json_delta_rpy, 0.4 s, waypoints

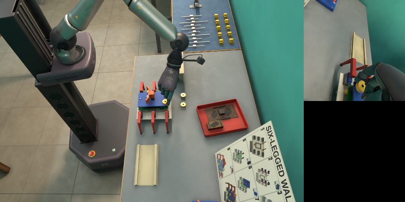R 497 -290 116, -9 5 -100, -50 -87 0, 55, tips 14 -1 124, 16 95 125, 7 44 74, -10 40 66, -21 38 59. Base. Camera 426 -919 972, -2 58 -81, 98 -13 -12

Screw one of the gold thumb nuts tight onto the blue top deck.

{"arm": {"position": {"x": -10.0, "y": 4.8, "z": 0.3}, "rotation": {"roll": 0.0, "pitch": 0.1, "yaw": -0.1}, "thumb": {"thumb_x": 0.1, "thumb_y": 0.1, "thumb_z": 0.0}, "index": {"index_x": -2.0, "index_y": 0.0, "index_z": 0.0}, "middle": {"middle_x": 0.0, "middle_y": 0.0, "middle_z": 0.1}, "ring": {"ring_x": 0.0, "ring_y": -0.1, "ring_z": 0.0}, "little": {"little_x": 0.7, "little_y": 0.2, "little_z": -0.3}}}
